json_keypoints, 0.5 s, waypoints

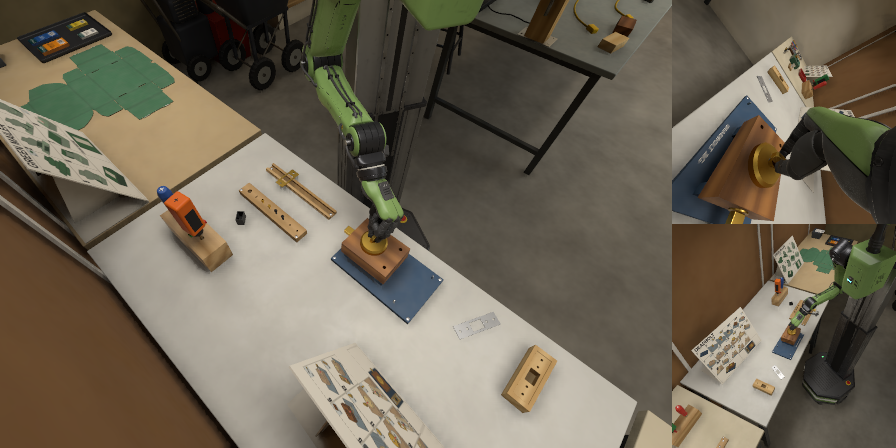R 355 -205 121, 24 -34 -91, 91 41 9, 0, tips 14 37 125, 16 55 126, 7 45 66, -10 42 58. Base. Camera 718 -422 806, -52 17 -84, 30 95 1
{"arm": {"points": [326.3, -163.9, 230.1, 346.4, -209.0, 120.2, 364.6, -200.8, 122.0], "thumb": [13.6, 37.0, 124.7], "index": [16.0, 55.4, 126.0], "middle": [6.7, 44.7, 65.8], "ring": [-9.9, 42.2, 58.2]}, "base": [0.0, 0.0, 0.000]}

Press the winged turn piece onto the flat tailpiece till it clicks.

{"arm": {"points": [327.8, -165.6, 225.2, 345.6, -209.6, 114.6, 364.1, -201.5, 116.2], "thumb": [15.6, 44.0, 122.7], "index": [17.1, 47.6, 123.7], "middle": [6.7, 44.6, 65.0], "ring": [-9.9, 42.0, 57.5]}, "base": [0.0, 0.0, 0.001]}
